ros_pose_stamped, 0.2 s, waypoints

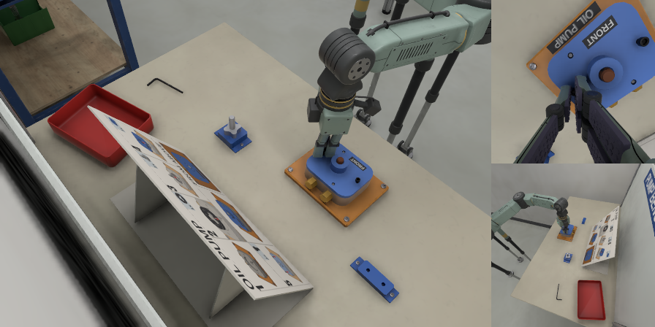R 737 275 73, 0 0 -100, 62 78 1, 4. Base. Camera 1191 578 766, -36 -45 -82, -78 63 -1
pose: {position: {x: 0.7373, y: 0.2753, z: 0.0734}, orientation: {x: 0.330, y: 0.944, z: 0.003, w: 0.000}}
gripper: {position: 0.0043}
base: {forward: 0.0000, left: 0.0000, turn_left: 0.000}

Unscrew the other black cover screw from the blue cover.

pose: {position: {x: 0.7383, y: 0.2754, z: 0.0734}, orientation: {x: 0.088, y: 0.996, z: 0.002, w: -0.001}}
gripper: {position: 0.0000}
